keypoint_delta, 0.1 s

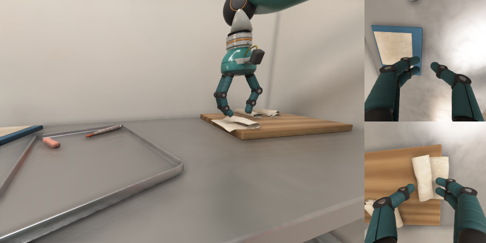R 150 47 383, 8 100 2, -98 8 -19, 42, tips 0 -30 145, 12 29 147, -12 29 147. L -420 22 204, -6 98 18, 29 19 -94, 21, tips 0 20 145, 12 -19 146, -12 -18 147. Base. Head -18 12. Camera 958, 0 21 98, 100 0 0

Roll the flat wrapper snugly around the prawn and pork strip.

R494497500512496501504501500t500501500i500500500m500500500 L500500500501501496498499504t500500500i500500500m500500500 B500500500
